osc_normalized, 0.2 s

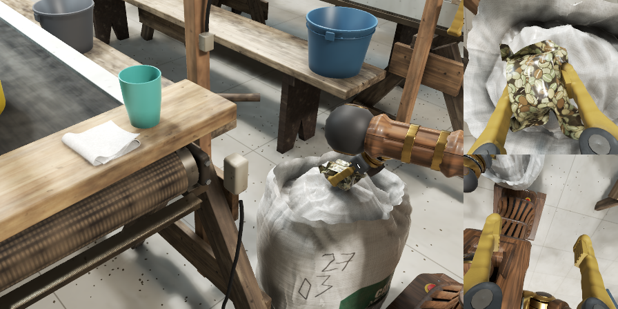R 376 -145 957, 0 0 -100, 0 -100 0, 100. L 488 93 568, 57 6 -82, 9 -100 -1, 51. Camera -31 983 1344, 59 -55 -59, -68 -74 1

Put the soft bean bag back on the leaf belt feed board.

[0.000, 0.000, 0.000, 0.000, 0.000, 0.000, -1.00, -0.037, 0.057, 0.269, -0.009, 0.002, 0.000, 0.14]
